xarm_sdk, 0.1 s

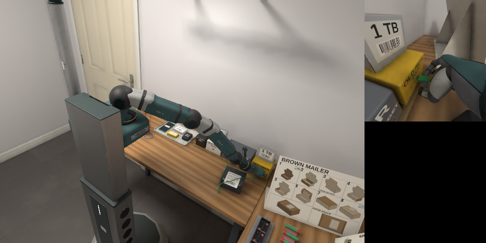R 552 -588 35, 61 -2 -80, -2 -100 1, 4, tips 16 33 106, 20 60 108, 7 45 63. Base. Camera -537 -735 1005, 70 47 -54, 59 -81 6
arm.set_servo_cartesian([552.2, -587.9, 35.4, 179.1, -37.3, -0.6])
arm.set_gripper_position(37)
arm.move_thumb(16.0, 33.3, 105.7)
arm.move_index(20.3, 60.1, 108.0)
arm.move_middle(6.6, 44.8, 62.9)
base.move(0.0, 0.0, 0.0)

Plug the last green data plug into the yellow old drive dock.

arm.set_servo_cartesian([558.7, -586.8, 35.3, 179.1, -37.3, -0.1])
arm.set_gripper_position(0)
arm.move_thumb(18.3, 48.3, 98.0)
arm.move_index(21.1, 44.2, 98.8)
arm.move_middle(6.6, 44.6, 63.5)
base.move(0.1, 0.0, 0.0)
